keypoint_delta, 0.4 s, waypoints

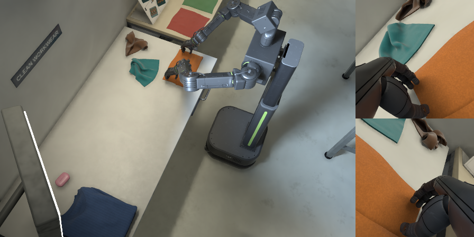R 121 1802 1556, 7 100 -2, -92 7 39, 36, tips 13 15 104, 17 64 105, 3 64 105, -10 64 102, -23 66 92. L 18 1802 1332, 6 100 -3, 92 -7 -39, 37, tips 12 -15 104, 17 -64 105, 3 -64 105, -11 -64 103, -23 -66 92. Base. Camera 2641, 3 87 49, 100 -3 0

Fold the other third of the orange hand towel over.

R475514513485505507476494511t500500500i500501500m500500500r500500500l500500500 L474512513484506506476496509t500500500i500500500m500501499r500500500l500500500 B500500500
